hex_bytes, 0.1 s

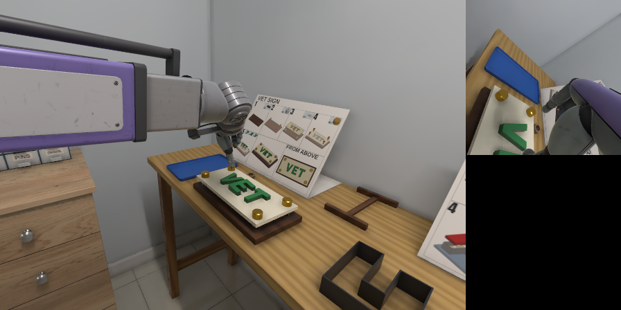R -8 242 626, 18 95 26, -25 -22 94, 36, tips 15 10 122, 16 84 123, 6 36 87, -8 31 78, -18 32 70. Base. Camera 391, 1 36 93, 100 -2 0

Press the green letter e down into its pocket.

7C382C8B18008008009E2800800800800800800800800800800800800800800800800800800
